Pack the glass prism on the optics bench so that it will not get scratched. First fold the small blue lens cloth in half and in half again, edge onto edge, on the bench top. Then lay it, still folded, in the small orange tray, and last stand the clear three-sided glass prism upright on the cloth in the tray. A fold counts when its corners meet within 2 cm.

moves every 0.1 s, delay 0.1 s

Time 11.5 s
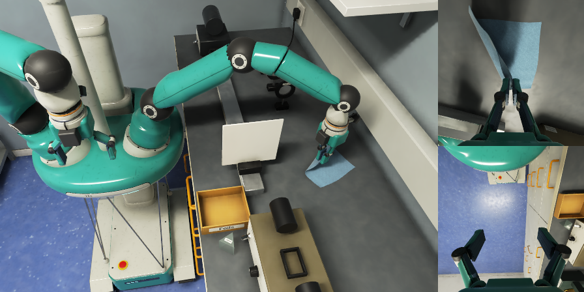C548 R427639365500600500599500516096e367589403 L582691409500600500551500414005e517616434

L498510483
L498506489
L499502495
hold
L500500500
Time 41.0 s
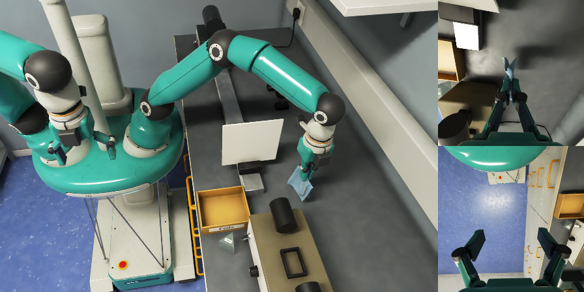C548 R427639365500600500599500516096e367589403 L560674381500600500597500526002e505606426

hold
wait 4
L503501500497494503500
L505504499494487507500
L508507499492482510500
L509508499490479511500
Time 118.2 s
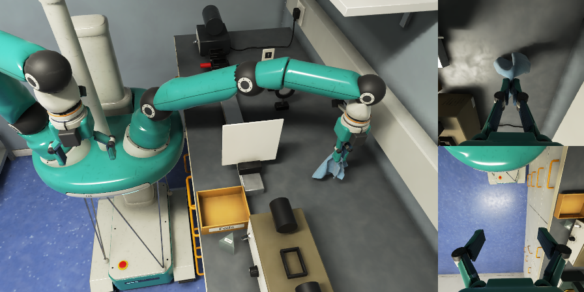C548 R427639365500600500599500516096e367589403 L587674398500600500599500516005e521626425

L499515518
L496511522
L495509525
L494508525
L495508525
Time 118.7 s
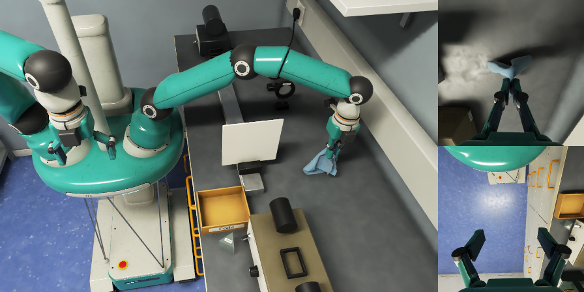C548 R427639365500600500599500516096e367589402 L586682409500600500599500516005e518619432

L495508525
L495508525
L495507525
L495507522
L496505517
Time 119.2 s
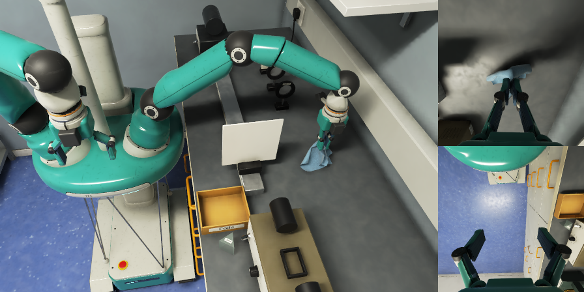C548 R427639365500600500599500516096e367589402 L583687422500600499599500516005e515613439

L497503511
hold
L500499502
hold
hold
hold
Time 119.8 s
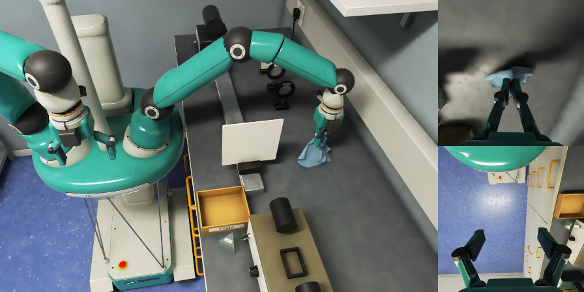C548 R427639365500600500599500516096e367589403 L582688426500600500599500516005e514612442

L498504507497500500500
L496508513494500499500
L496510517492500498500
L496511518491500498500
L495511519491500499500
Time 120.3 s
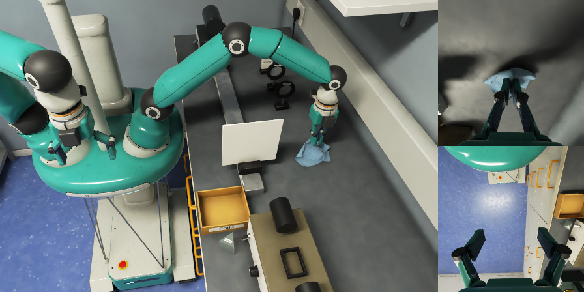C548 R427639365500600500599500516096e367589403 L581692431502600491599500516005e513610445

L495511518491500499500
L496510516492500499500
L497508514494500499500
L498505509497500499500
L499502504498500499500
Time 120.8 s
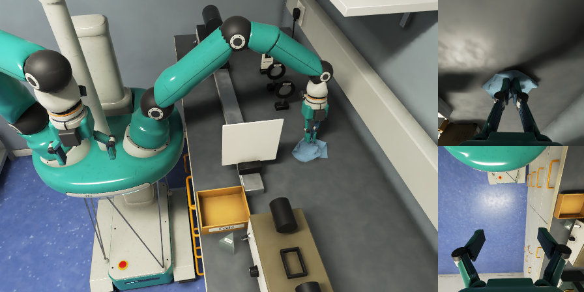C548 R427639365500600500599500516096e367589402 L579698440503597477599500516005e512610451

L499500501
hold
hold
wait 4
L500499499
hold
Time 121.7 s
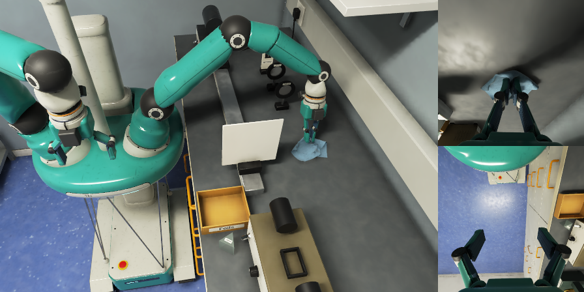C548 R427639365500600500599500516096e367589403 L578699440504597476599500516005e512610452

hold
hold
L501497495
L503495490
L504494486
L505496485501500501500
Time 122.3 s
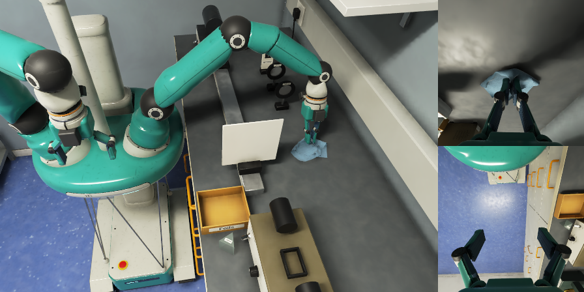C548 R427639365500600500599500516096e367589403 L579698438504597476599500516005e512610451

L505498485504500501500
L505499486506500501500
L504499487506500500500
L503500489505500500500
L502501493503500500500
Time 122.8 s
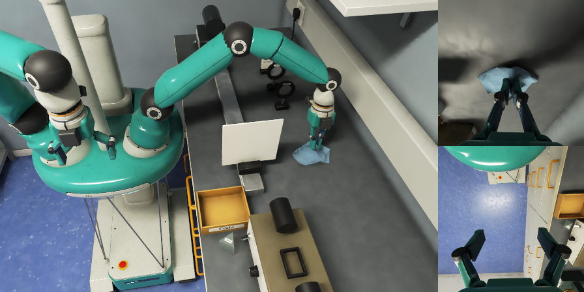C548 R427639365500600500599500516096e367589403 L581697430503599483599500516005e514612447

L501500497
hold
L500498500500500500500
hold
hold
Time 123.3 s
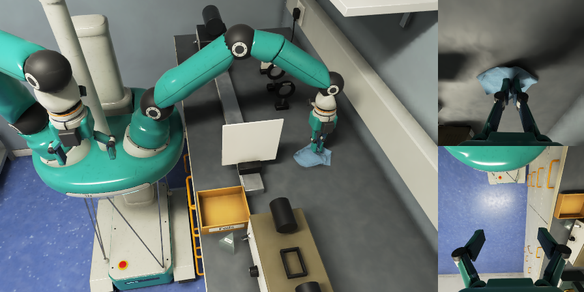C548 R427639365500600500599500516096e367589403 L582697428503599486599500516005e515612445

L500503501504500501500
L500506502508500502500
L500507501510500502500
L500506501509500501510
L500503501505500500508
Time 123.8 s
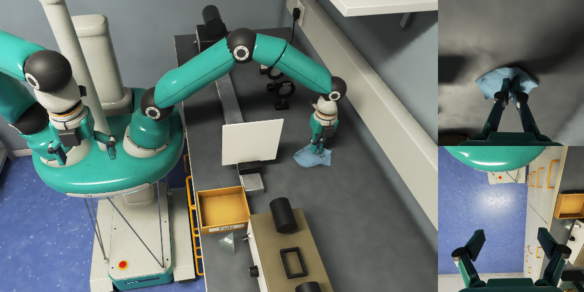C548 R427639365500600500599500516096e367589403 L582700428500600495599500516005e516614443

L499500501502500500518
L499498500
L500496500500500500522
L500490500
L500483500500499500510
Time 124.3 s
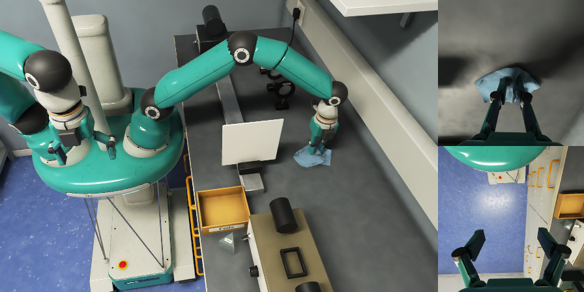C548 R427639365500600500599500516096e367589403 L582700428500600500599500516022e517615442

L500478496
L501476491500499500506
L502479483500498500500
L503482477500498500506
L502486478
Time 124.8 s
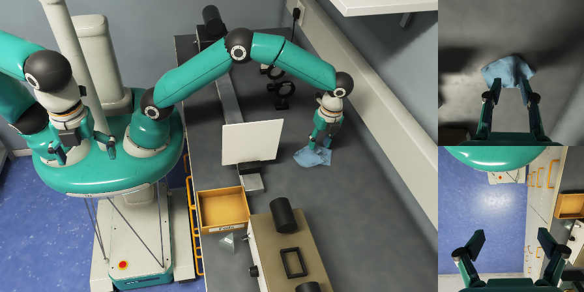C548 R427639365500600500599500516096e367589403 L582690425500600500598500518038e515613441

L501490484
L501494491
L501497496
L500498499
hold
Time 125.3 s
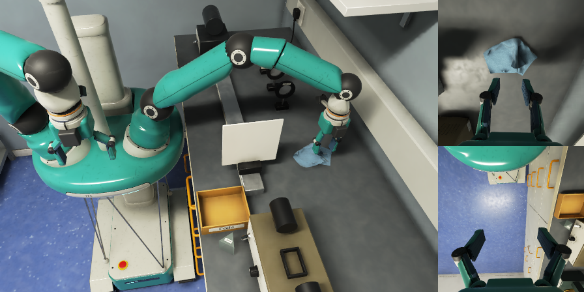C548 R427639365500600500599500516096e367589403 L583686417500600500598500519043e515614437

L500499500500499500500
hold
hold
L501508503500508500500
L502517505500515500497
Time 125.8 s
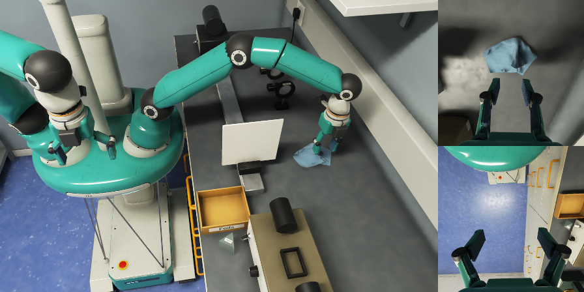C548 R427639365500600500599500516096e367589403 L583686417500600500598500519043e515614437

L502525506500519500500
L503527505500518500500
L501524503500511500500
L500519501500504500500
L500514500
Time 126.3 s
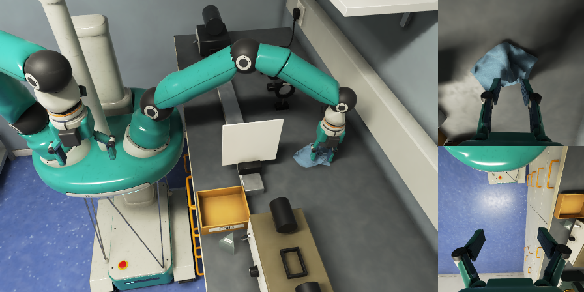C548 R427639365500600500599500516096e367589403 L584699419500600500600500492040e518618438

L500510500500500500509
L500505501
hold
L500502500
L500501500500500500509
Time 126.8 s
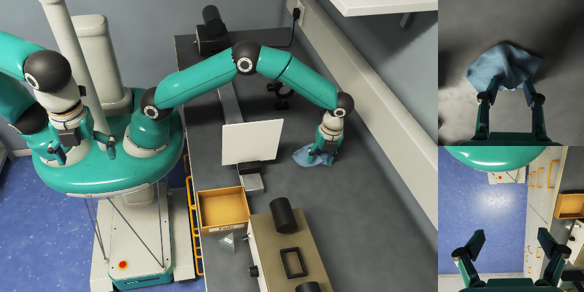C548 R427639365500600500599500516096e367589403 L584702419500600500600500491049e519619438

L500502500
L500502500500500500512
hold
L500501500500500500512
L500501500
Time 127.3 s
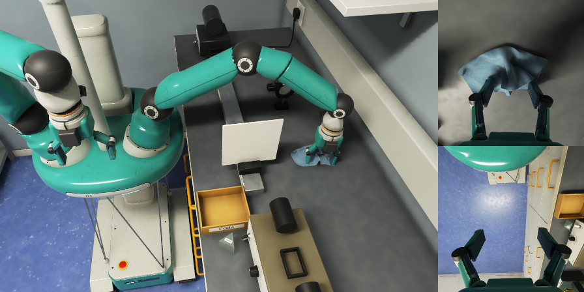C548 R427639365500600500599500516096e367589403 L584703419500600500600500491068e520619437

L500502501500500500513
L500502501
L500502500500500500513
L500502500
L500502500
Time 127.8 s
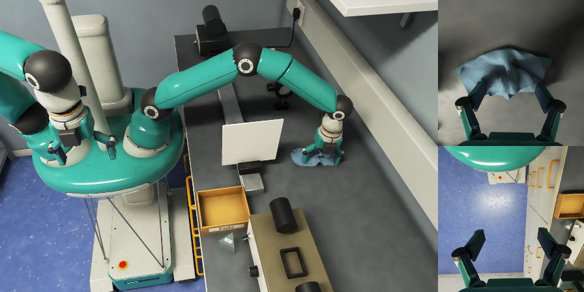C548 R427639365500600500599500516096e367589403 L584705419500600500600500491093e520620437

L500502501
L500500501500499500493
L500491500500495500500
L500479500500491500490
L500467500499488500500
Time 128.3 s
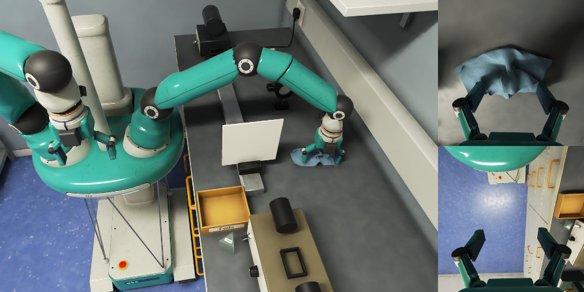C548 R427639365500600500599500516096e367589403 L584704419500600500600500496091e520620437

L499463500499486500473
L499467499500487500500
L499474499500489501500
L500484499500493501500
L500492500
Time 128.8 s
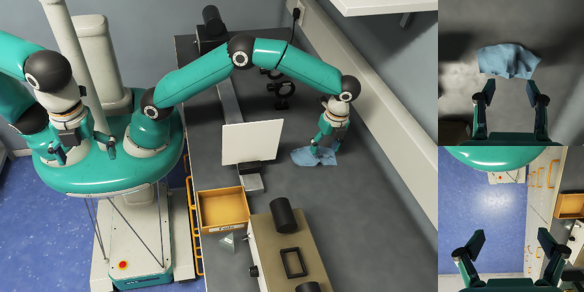C548 R427639365500600500599500516096e367589403 L584688419500600500598500518060e516615438

hold
L500498500
hold
hold
L497508499500507500495
L494517497500515500492
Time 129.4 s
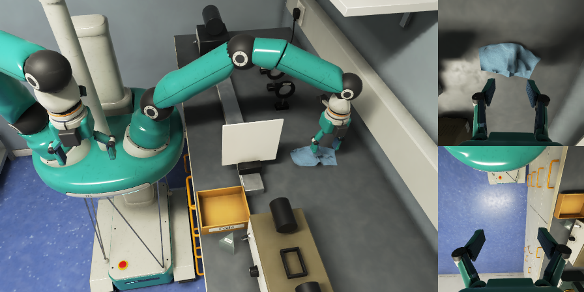C548 R427639365500600500599500516096e367589403 L584687418500600500598500519060e516615438

L492524496500519501500
L492525496500518501500
L495523497500512500500
L498518499
L499514500
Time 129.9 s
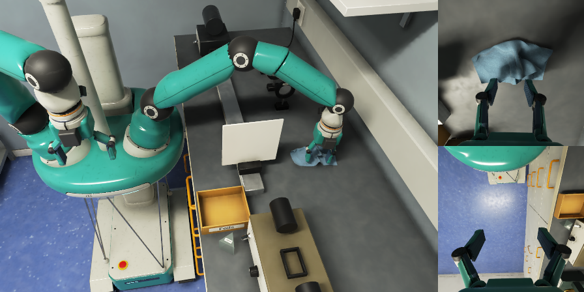C548 R427639365500600500599500516096e367589403 L581699416499600500600501491052e517616437

L500511501500499500507
L500506501
L498503501500500500513
L497502501
L496502501500500501509
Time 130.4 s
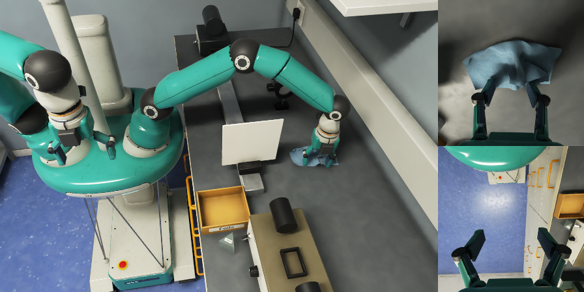C548 R427639365500600500599500516096e367589403 L581703416499600500600501491065e518617437

L495502501
L495502501500500500509
L495502500
L496502500500500500509
L496502501
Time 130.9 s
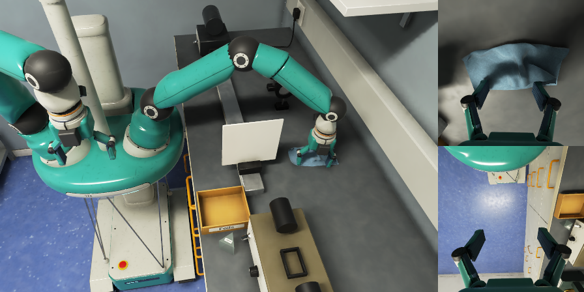C548 R427639365500600500599500516096e367589403 L578704417499600500600501491082e517616437

L496502501500500500509
L495502501
L496502501
L496502500
L496501500500499500497
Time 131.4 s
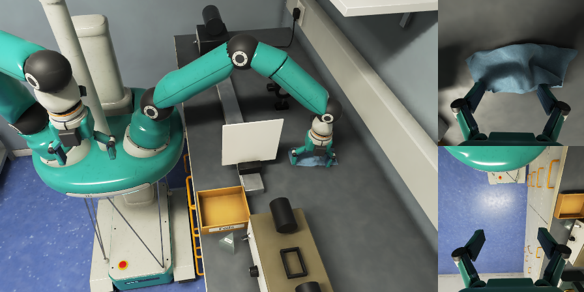C548 R427639365500600500599500516096e367589403 L576706417500600500600500491096e516615438

L497495500500497501500
L499487501500494501490
L502477501500492500490
L504471502500490500490
L507469503500488500491
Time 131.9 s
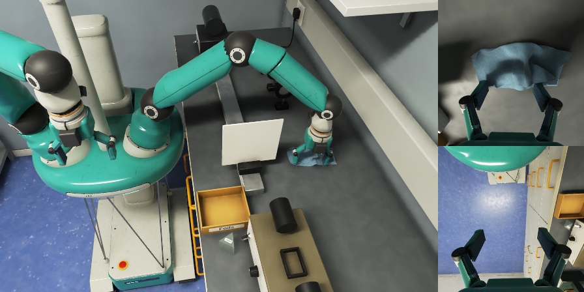C548 R427639365500600500599500516096e367589403 L576701417499600500600501499084e514612438

L511470504500487500487
L511476505500490500500
L508483504500493500500
L505490502500496499500
L503495501
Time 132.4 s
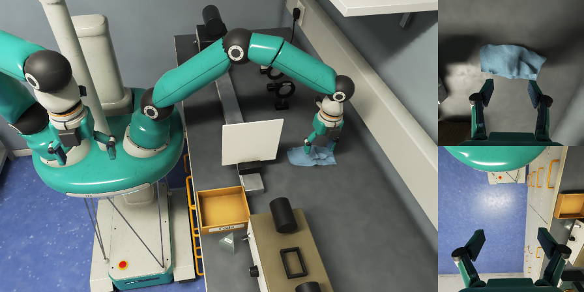C548 R427639365500600500599500516096e367589403 L580688419500600500598500518066e514612439

L501498500500499500500
L500499500
hold
hold
L502501501500493500493
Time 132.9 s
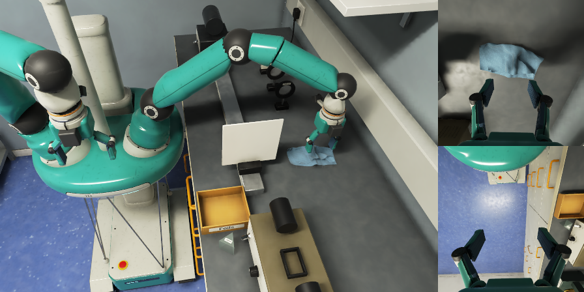C548 R427639365500600500599500516096e367589403 L581687419500600500598500520066e514612439

L505504502500485500486
L508507502500477500500
L510508503500472500479
L511508503500470500500
L511509503500470499492
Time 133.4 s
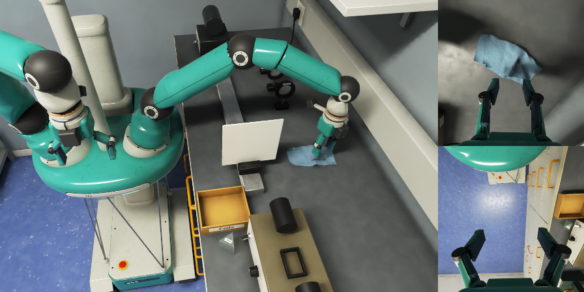C548 R427639365500600500599500516096e367589403 L584690420500600500584500554045e516615438

L511509503500470499500
L510509503500471500493
L508510502500475500500
L507512502501481500500
L504514502501490499500
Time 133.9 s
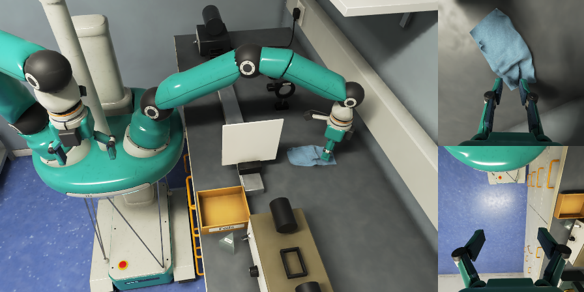C548 R427639365500600500599500516096e367589403 L590697421500600501545499589032e522623437

L501514501500497499500
L499512500
L500510500500500500507
L500506501
L500503502500500500513
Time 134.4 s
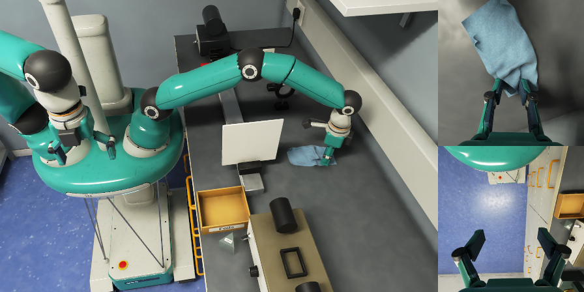C548 R427639365500600500599500516096e367589403 L590702421501600501543499591033e523624437

L501503502
L501502503500500501507
L502502504
L502502504500500500508
L502502504
